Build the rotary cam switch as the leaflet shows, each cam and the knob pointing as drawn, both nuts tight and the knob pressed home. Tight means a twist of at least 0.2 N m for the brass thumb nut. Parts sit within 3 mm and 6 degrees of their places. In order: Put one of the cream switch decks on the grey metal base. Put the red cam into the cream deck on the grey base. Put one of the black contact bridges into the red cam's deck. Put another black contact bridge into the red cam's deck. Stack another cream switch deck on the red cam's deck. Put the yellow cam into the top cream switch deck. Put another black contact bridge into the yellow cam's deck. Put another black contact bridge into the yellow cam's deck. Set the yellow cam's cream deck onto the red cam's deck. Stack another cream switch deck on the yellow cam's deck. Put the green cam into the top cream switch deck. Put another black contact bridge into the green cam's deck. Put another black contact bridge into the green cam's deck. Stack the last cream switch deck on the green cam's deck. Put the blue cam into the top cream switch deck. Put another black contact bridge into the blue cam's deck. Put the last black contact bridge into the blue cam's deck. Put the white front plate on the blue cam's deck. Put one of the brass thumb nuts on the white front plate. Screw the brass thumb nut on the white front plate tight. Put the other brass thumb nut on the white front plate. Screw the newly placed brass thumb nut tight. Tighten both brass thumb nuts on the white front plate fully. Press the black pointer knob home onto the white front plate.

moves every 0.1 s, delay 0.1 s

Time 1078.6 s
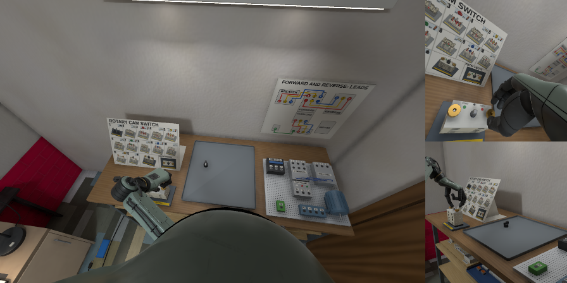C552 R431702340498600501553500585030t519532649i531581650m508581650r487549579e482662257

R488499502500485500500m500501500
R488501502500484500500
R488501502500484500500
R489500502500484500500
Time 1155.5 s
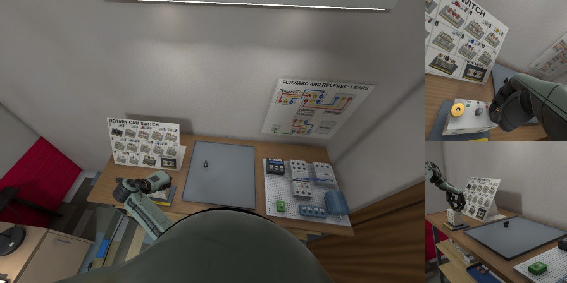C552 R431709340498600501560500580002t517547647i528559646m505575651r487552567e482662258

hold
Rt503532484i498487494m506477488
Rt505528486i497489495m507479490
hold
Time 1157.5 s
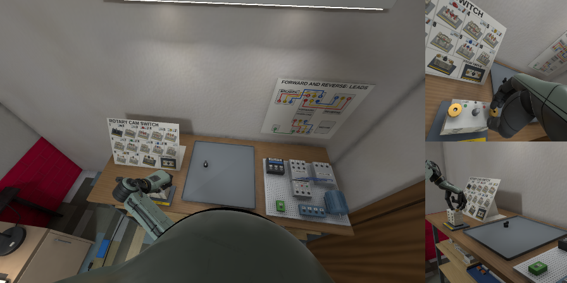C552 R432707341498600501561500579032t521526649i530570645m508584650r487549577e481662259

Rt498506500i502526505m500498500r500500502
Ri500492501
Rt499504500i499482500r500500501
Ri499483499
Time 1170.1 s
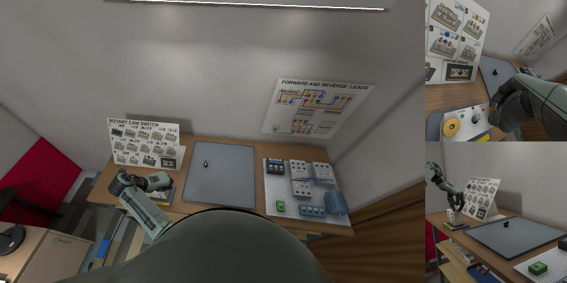C552 R433709340499600501582500558011t519540649i531571650m508570650r487549576e475660263

R500501500500501500500
R500501500500503500500
R499501500500505500500t501502499i499500499m500501499
R499501501500507500500t501503499i499499499m500498499r500500501
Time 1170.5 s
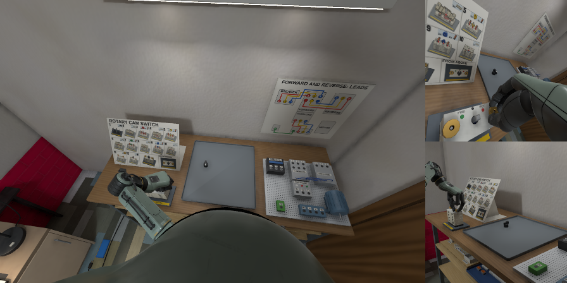C552 R433709340499600501583500555012t519540649i531571650m508570650r487549577e474660264

R500501501499507500500m500497500
R500501500499506500500
R500501500500505500500t501502500i499500500m501500500
Rt501503500i500499500m500498499
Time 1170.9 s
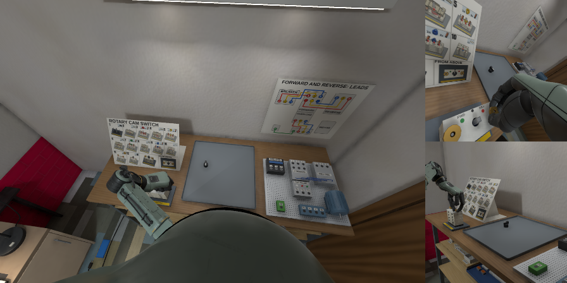C552 R433709340499600501588501547012t519540649i531572650m508570651r487549578e472659266

Rt501502500i500499500m500500499
Rt501504499i500498500m500497499
R500501500
R500501500
hold
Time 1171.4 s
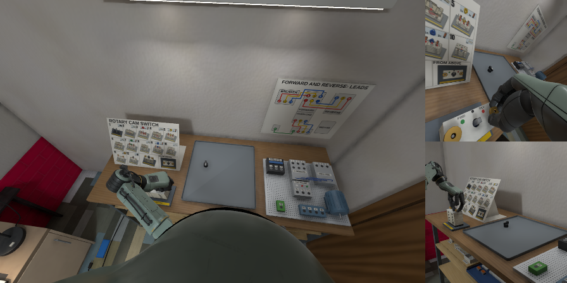C552 R433709340499600501589500546012t519540649i531572650m508571650r487549578e472659266

hold
hold
hold
hold
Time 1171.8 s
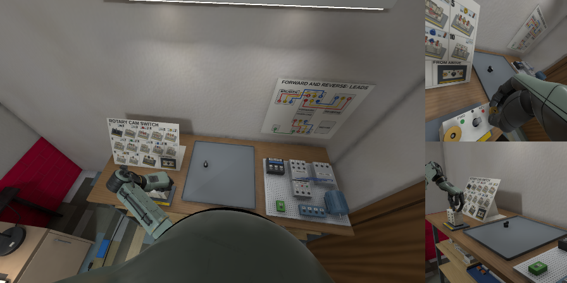C552 R433709340499600501589500546013t519540649i531572650m508571650r487549578e472659266

hold
Rt501501499i500500499m500500499
Rt501503499i500498499m500497499
Rt501501500i499500500m500500499
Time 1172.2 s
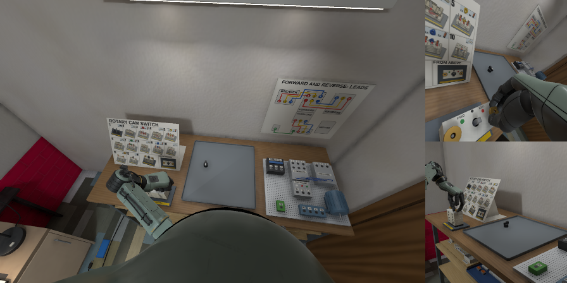C552 R433709340499600501589501546013t519540649i531572650m508572650r487549578e472659266

Rt501502500i500499500m500498500
Rt500501500m500499500
Rt500499500i500501500m500501500
Rt500499500m500502500
Rt500499500i500502500m500502500
Rt500498500i500502500m500503500
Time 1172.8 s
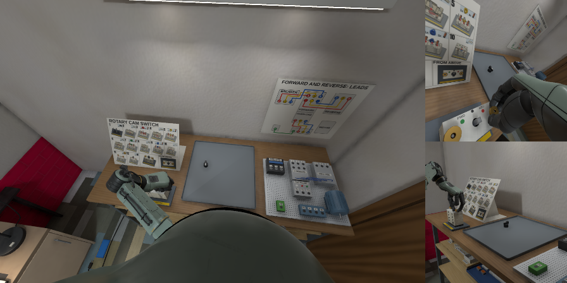C552 R433709340499600501589500546017t518538649i531574650m508574650r487549578e472659266

Rt501496500i500504500m500504500r500500501
Rt501495500i499506500m500506500
hold
Rr500499501
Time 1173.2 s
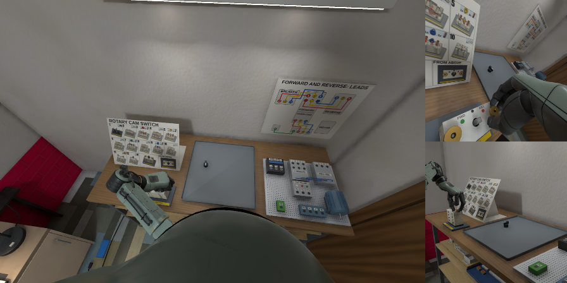C552 R433709340499600501589500546026t519534649i531579650m508579650r487549579e472659266

Ri500501500
Rm500500499
hold
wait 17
R500500500500495500500
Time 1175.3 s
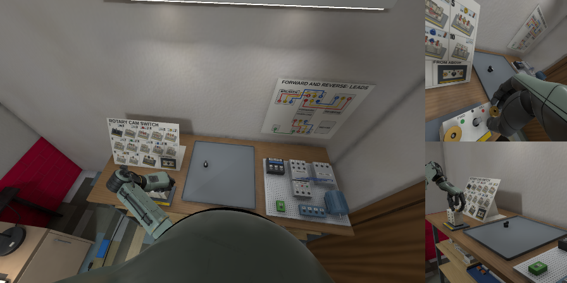C552 R433709340499600501589501546030t519532649i531580650m508581650r487548580e472659266

R500500499500490500500
R500500499500488500500
R500499499500488500500
R500499500500487500500
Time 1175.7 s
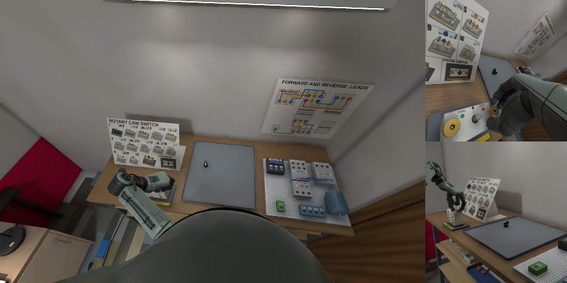C552 R433709340499600501581501558030t519532649i531581650m508581650r487548580e474660264

R500499500500486500500
R500499500501485500500
R500499500501485500500
R501500499500485500500
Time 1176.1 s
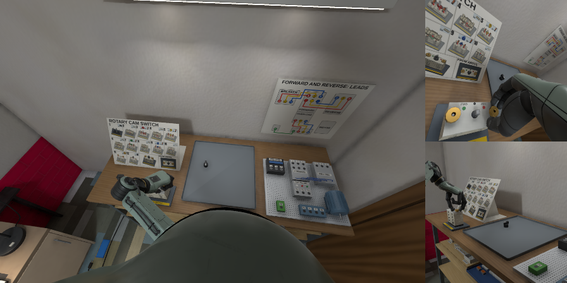C552 R433708340499600501567500575030t519532649i531581650m508581650r487548580e479661259

R501500499500484500500
R500500500500484500500
R501500500500484501500
R500500500501484501500
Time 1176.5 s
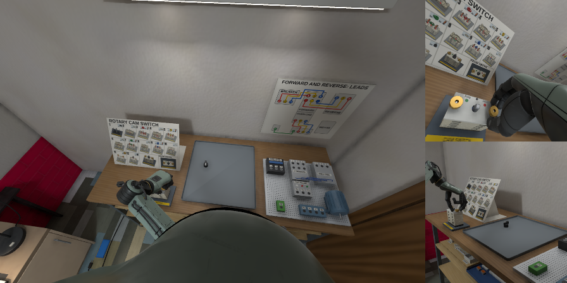C552 R432708340499600500546500589030t519532649i531581650m508581650r487548580e485663255

R500500499501483500500
R501499499500483500500
R501500500500484501500
R500500500500484501500
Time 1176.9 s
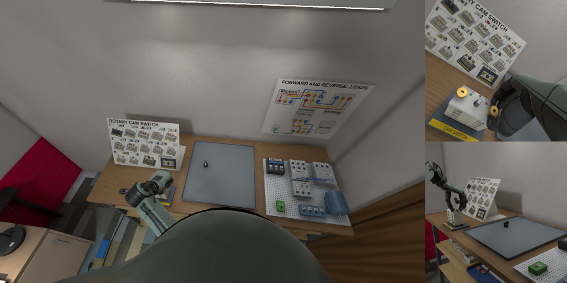C552 R433708340499600500519500598030t519532649i531581650m508581650r487548580e492664250

R500500500500484500500
R500500500500484500500
R501501500500484501500
R501500500501484501500
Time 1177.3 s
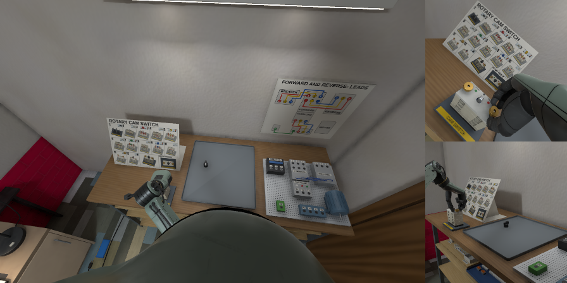C552 R432708340499600499497501600030t519532649i531581650m508581650r487548580e494664247

R501500499501485500500
R500500500500486500500
R500501500500486500500
R500501500500487500500
